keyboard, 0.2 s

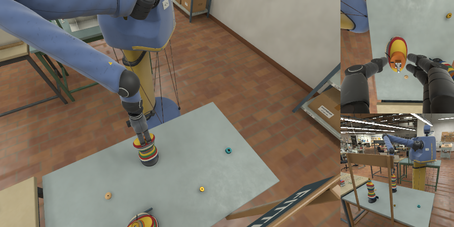R -151 759 397, 0 100 -1, 44 -1 -90, 51, tips 0 -37 177, 15 36 178, -15 36 178. Base. Camera 1076, -1 82 57, 100 1 0

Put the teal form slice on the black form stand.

> d8 r18 w1 q1 x9 thumb 0 6 -1 index 0 -5 -1 middle 0 -6 -1
